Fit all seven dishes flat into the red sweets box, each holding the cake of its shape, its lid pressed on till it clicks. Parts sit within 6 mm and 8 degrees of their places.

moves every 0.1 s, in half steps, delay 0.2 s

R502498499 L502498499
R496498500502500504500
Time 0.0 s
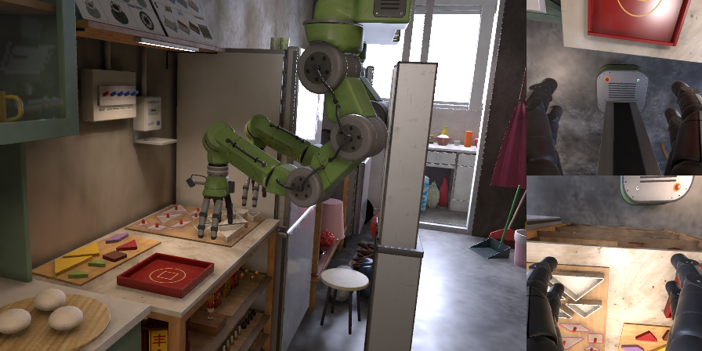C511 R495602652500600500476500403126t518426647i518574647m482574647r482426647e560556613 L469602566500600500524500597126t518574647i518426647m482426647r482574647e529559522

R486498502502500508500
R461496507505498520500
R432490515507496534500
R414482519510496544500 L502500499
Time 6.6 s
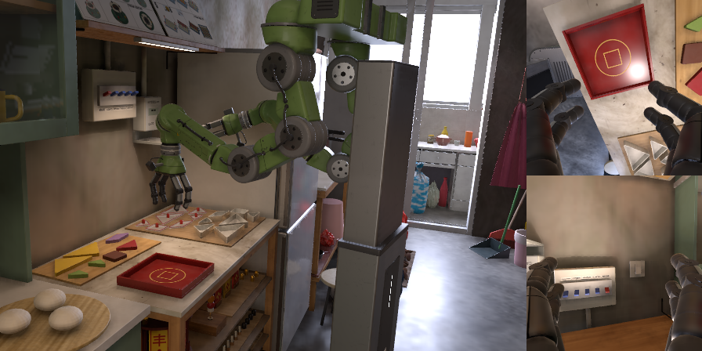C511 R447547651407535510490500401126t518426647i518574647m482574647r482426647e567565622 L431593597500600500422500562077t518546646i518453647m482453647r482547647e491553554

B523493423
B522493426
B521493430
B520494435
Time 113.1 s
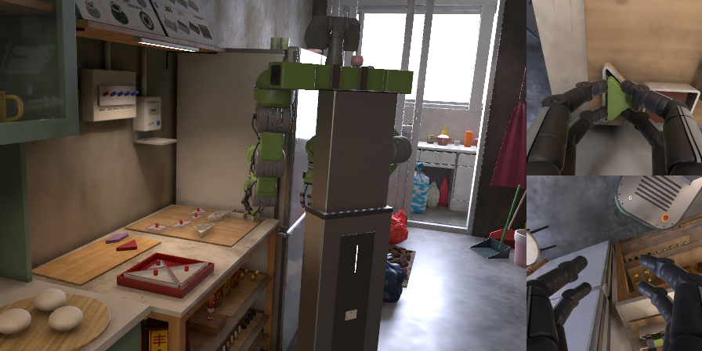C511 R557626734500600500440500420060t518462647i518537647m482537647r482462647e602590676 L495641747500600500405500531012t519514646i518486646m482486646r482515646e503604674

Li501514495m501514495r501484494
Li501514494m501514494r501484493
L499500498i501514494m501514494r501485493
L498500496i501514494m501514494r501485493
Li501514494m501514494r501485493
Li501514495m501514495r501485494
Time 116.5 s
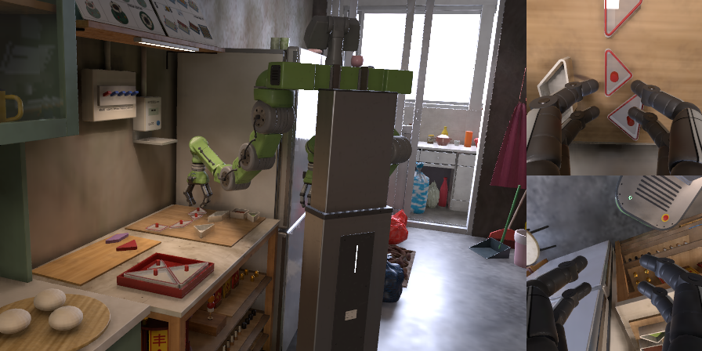C511 R557626733500600500440500420060t518462647i518537647m482537647r482462647e602590676 L432635745500600500405500532036t519526646i518474647m482474647r482526646e476591684

L502498499
L503498501
hold
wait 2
L501504497t500496500i500505500m500505500r500496500
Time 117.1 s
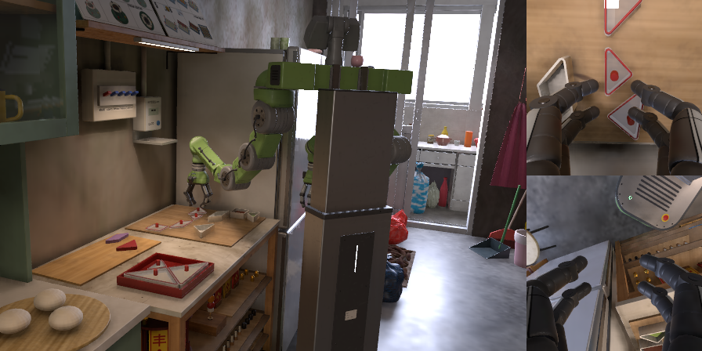C511 R557626733500600500440500420060t518462647i518537647m482537647r482462647e602590676 L433635745500600500405500532036t519526646i518474647m482474647r482526646e476591684

L501510497
L502520499500502500500t500496500i500505500m500505500r500496500
L502530499t500496500i500505500m500505500r500496500
L502534499t500496500i500505500m500505500r500496500
L502532499t500496500i500505500m500505500r500496500
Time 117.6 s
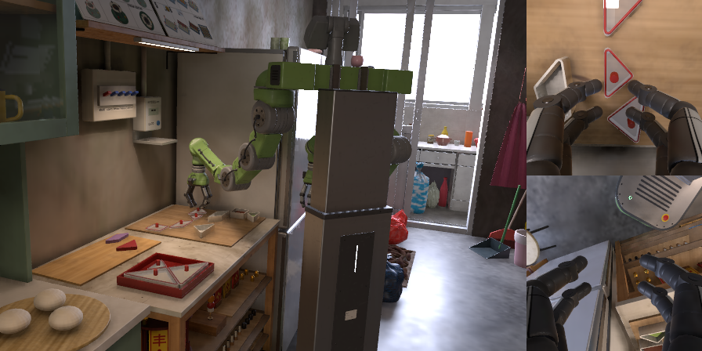C511 R557626733500600500440500420060t518462647i518537647m482537647r482462647e602590676 L432637745500600500406500533027t519522646i518479647m482479647r482522646e476592684

L502522499t500496500i500505500m500505500r500496500
L501514497t500496500i500505500m500505500r500496500
L501506497t500496500i500505500m500505500r500496500
Lt500496500i500505500m500505500r500496500
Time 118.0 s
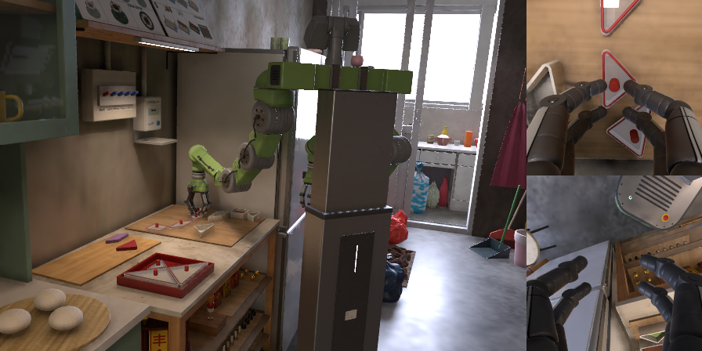C511 R557626733500600500440500420060t518462647i518537647m482537647r482462647e602590676 L433644745501600500406501533017t519517646i518484647m482484647r482518646e477593683

Lt500496500i500505500m500505500r500496500
L502498499t500501500i500500499m500505500r500496500
Li500500499m500505500r500496500
Lm500505500r500496500
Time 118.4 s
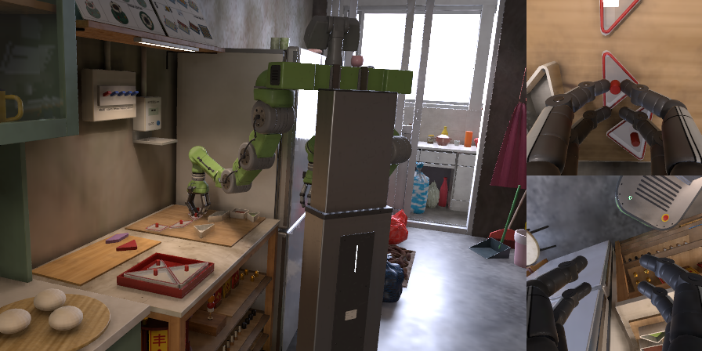C511 R557626733500600500440500420060t518462647i518537647m482537647r482462647e602590676 L433645745500600500406500533009t519514647i518488647m482490647r482513646e477593683

Lr500495500
Lr500495500
Lr500495500
Lt500489495i500516493m500517491r500485492
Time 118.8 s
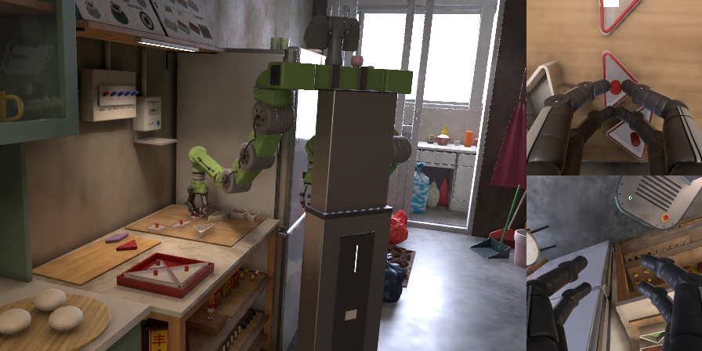C511 R557626733500600500440500420060t518462647i518537647m482537647r482462647e602590676 L433645745500600500406500533011t519515647i518488647m482495647r482509647e477593683

Lt500477489i500532482m500533478r500469480
Lt500472485i500538475m500540470r500463472
Lt500473485i500537475m500539470
Li500537474m500539469r500463472
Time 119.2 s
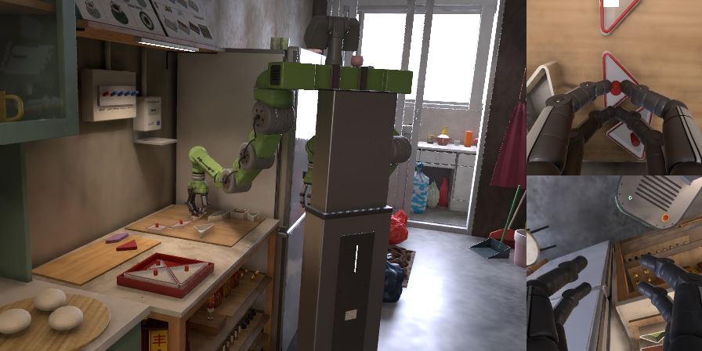C511 R557626733500600500440500420060t518462647i518537647m482537647r482462647e602590676 L433645745500600500406500533006t519513645i518490646m482496646r482506646e477593683

L502490499t499473484i500538473m500540468r500462471
L502478499i500539473
L511462499t500472483i500539472m500541467r500461470
L527452501i500540471m500541466r500460469
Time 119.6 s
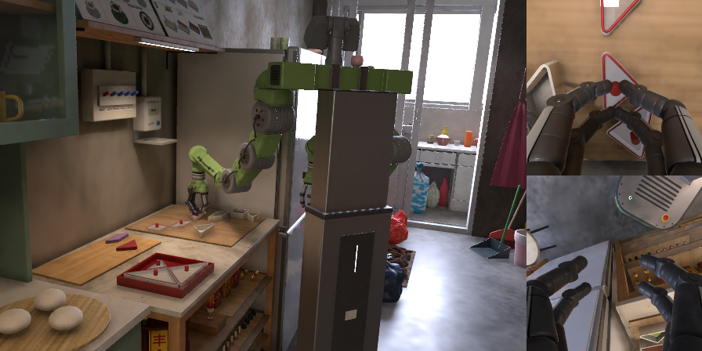C511 R557626733500600500440500420060t518462647i518537647m482537647r482462647e602590676 L433644745500600500406500533005t518511645i518491645m482497646r482506646e477593683

L560456505t500471482i500541470m500542465r500460468
L592468507
L611484510
L618494511
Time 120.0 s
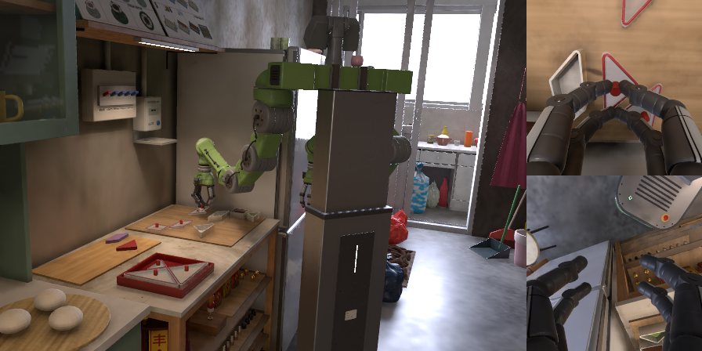C511 R557626733500600500440500420060t518462647i518537647m482537647r482462647e602590676 L442635746500600501406500533004t519511645i518491645m482497646r482506646e480593683

L621500512
L621502512
L618500511
L618498511
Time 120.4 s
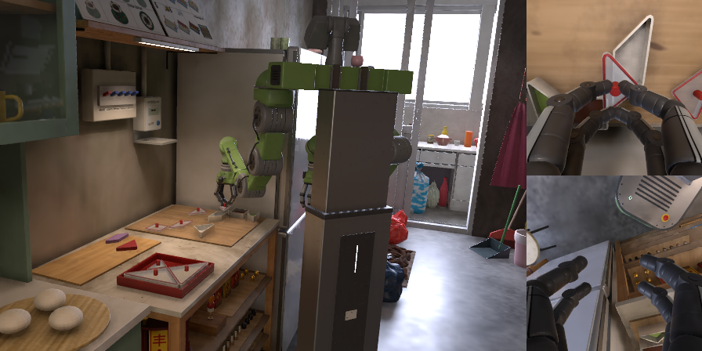C511 R557626733500600500440500420060t518462647i518537647m482537647r482462647e602590676 L467634749499600501406499533004t518511645i518491645m482497646r482506646e491597681

L615500510
L606500509
L578500505
L544500504
